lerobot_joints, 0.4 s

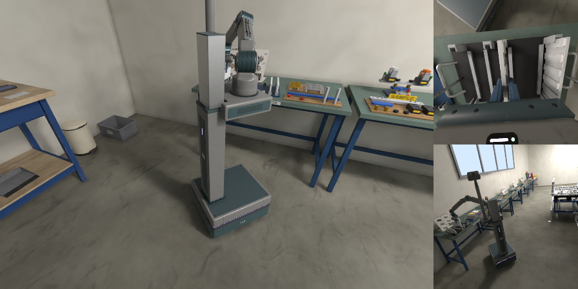R joints -59 58 23 67 -20 61 -139, 262 609 142, -4 -3 -100, -66 75 1, 12. Torso joints 612. Base. Camera -560 -919 569, 36 74 -57, 90 -44 0
{"j1.pos": -59.2, "j2.pos": 58.1, "j3.pos": 22.9, "j4.pos": 66.8, "j5.pos": -20.0, "j6.pos": 61.3, "j7.pos": -138.7, "grip.pos": 11, "t1.pos": 612.3, "forward.pos": 0.0, "left.pos": 0.0, "turn_left.pos": 0.0}

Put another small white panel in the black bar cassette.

{"j1.pos": -59.3, "j2.pos": 58.5, "j3.pos": 22.5, "j4.pos": 67.1, "j5.pos": -20.6, "j6.pos": 59.8, "j7.pos": -138.5, "grip.pos": 0, "t1.pos": 612.4, "forward.pos": -0.2, "left.pos": 0.0, "turn_left.pos": 0.0}
